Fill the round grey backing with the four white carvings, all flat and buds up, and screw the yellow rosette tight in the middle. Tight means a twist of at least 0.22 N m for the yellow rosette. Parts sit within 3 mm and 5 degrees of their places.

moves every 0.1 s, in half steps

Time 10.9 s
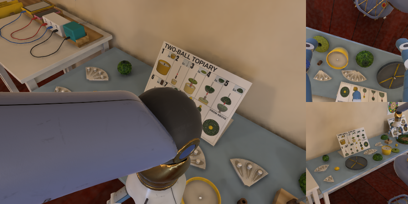C548 R503604276501600500440500580142t500418647i571541647m429541647e440511234

hold
B502500500
B508500500
B517499500
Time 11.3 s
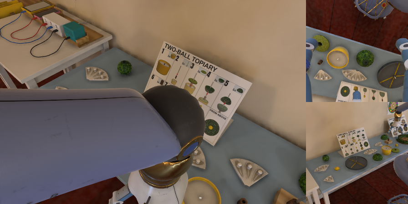C548 R504604278501600500440500580142t500418647i571541647m429541647e441511235

B525499500
B531499500
B536499500
B540498500
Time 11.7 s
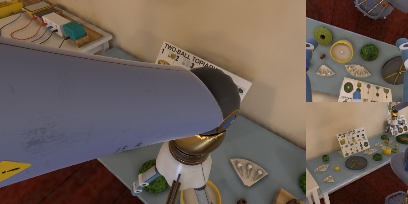C548 R516604286501600500440500580142t500418647i571541647m429541647e451511242

B543498500
B545498500
B544498500
B541498500
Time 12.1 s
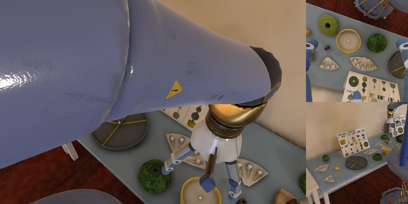C548 R532604297501600500440500580142t500418647i571541647m429541647e467511253

B537499500
B531499500
B525499500
B517499500
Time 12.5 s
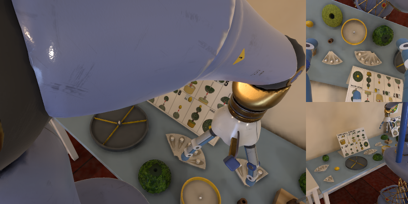C548 R542604304500600500440500580142t500418647i571541647m429541647e478511261

B508500500
hold
hold
hold
